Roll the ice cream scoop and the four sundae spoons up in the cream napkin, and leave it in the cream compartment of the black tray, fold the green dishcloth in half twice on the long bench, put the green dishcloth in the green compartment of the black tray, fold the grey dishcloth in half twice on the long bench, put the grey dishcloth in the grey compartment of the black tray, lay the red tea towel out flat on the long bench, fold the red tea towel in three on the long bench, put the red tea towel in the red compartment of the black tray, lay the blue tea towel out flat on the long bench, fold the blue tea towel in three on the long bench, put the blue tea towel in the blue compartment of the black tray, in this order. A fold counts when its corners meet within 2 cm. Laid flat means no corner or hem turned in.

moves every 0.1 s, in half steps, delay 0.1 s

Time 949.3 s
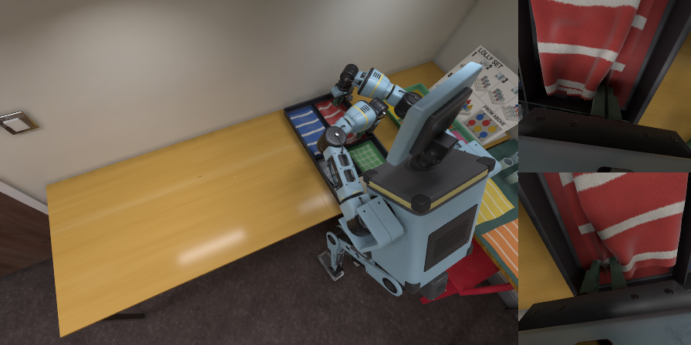C562 R617779505500600501409500459019e680727460 L640779453498600499591502541002e582720404

R502508501
hold
hold
R500510500
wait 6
R500508500
hold
hold
hold
R499510502
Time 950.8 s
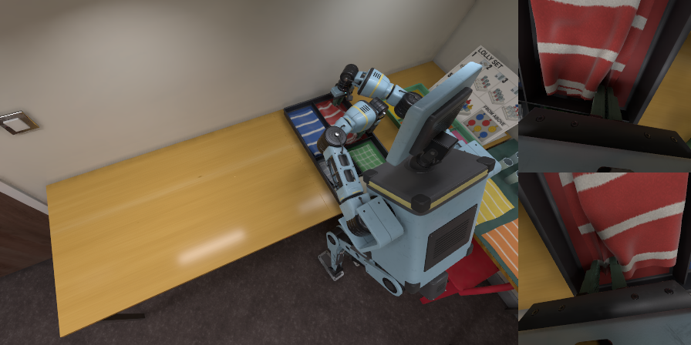C562 R617779505500600501409500459019e680727460 L640779453498600499591502541002e582720404

hold
hold
hold
R502508501
hold
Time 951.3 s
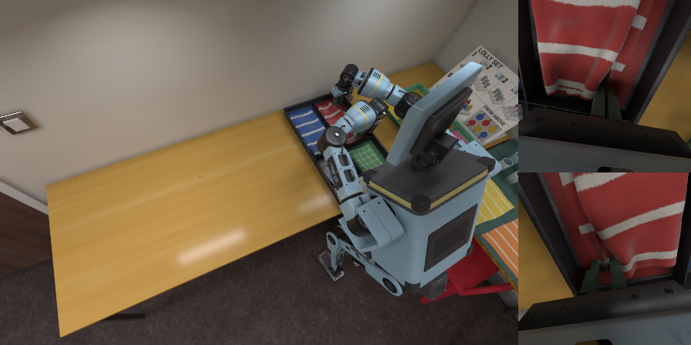C562 R617779505500600501409500459019e680727460 L640779453498600499591502541002e582720404

hold
R500510500
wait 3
R500508500499500497494
hold
R501510503500500500500
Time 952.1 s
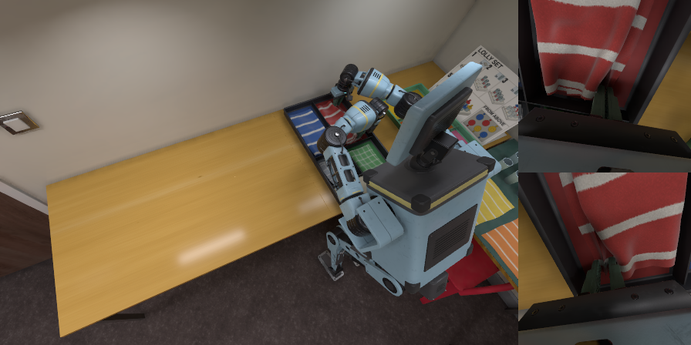C562 R617779505501600501409501459013e679727460 L640779453498600499591502541002e582720404

R501510503500500500497
hold
hold
R502508501500500500497
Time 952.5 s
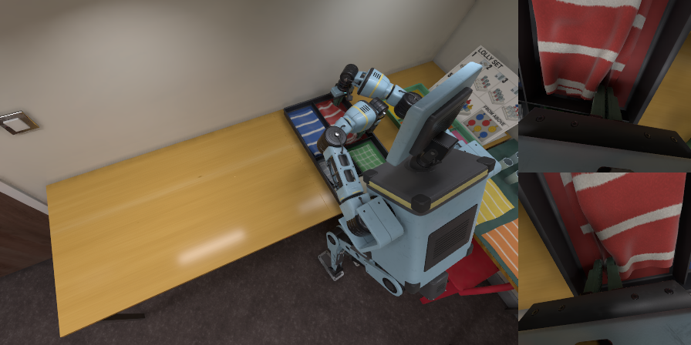C562 R617779505500600501409501459010e680727460 L640779453498600499591502541002e582720404

hold
R501510503498500499497
hold
hold
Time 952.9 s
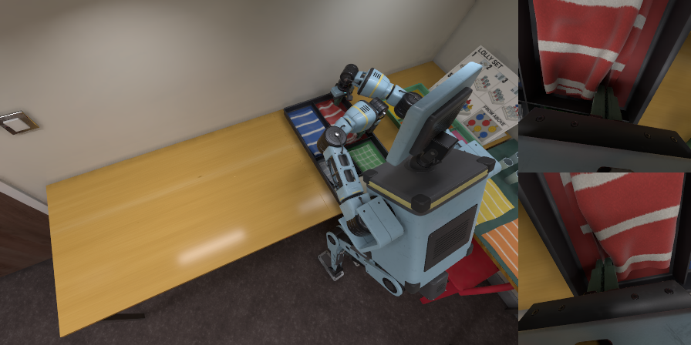C562 R617779505500600500409500459002e680727460 L640779453498600499591502541002e582720404

R501508503501500498500
hold
R502510501
hold
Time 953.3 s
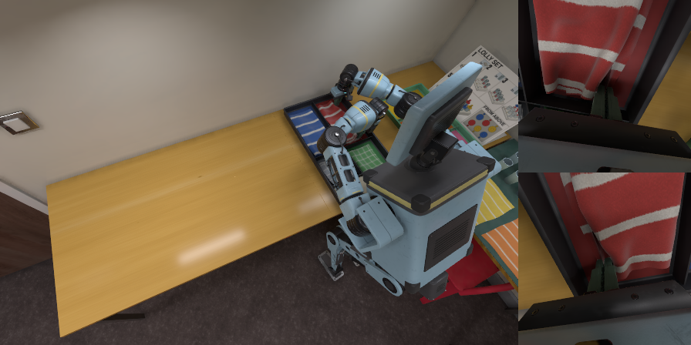C562 R617779505501600501409501459002e679727460 L640779453498600499591502541002e582720404

hold
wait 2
R500498500 L497496501
R499484497500500500500 L497484501
R494464498 L497466501501500498500
